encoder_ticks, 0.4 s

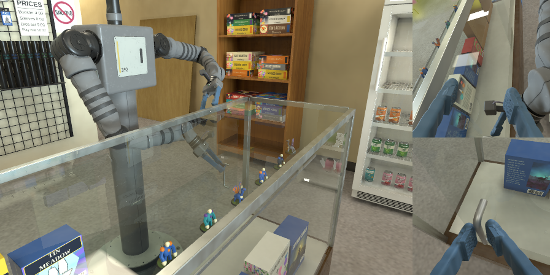R joints 23 -1 -78 80 3 -75 -92, 452 178 659, 66 25 -71, 34 -94 -1, 13. L joints 13 83 -38 134 -81 31 -93, 382 177 947, 29 -80 -53, -85 3 -52, 64. Camera 1025 -923 1230, -49 81 -32, 86 51 -1
2315,2031,1162,2954,2082,1199,996,13,2201,2993,1618,3578,1128,2405,993,64

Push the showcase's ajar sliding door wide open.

2266,2181,1194,3117,2081,1156,1019,13,2054,2985,1573,3571,1218,2085,1059,64
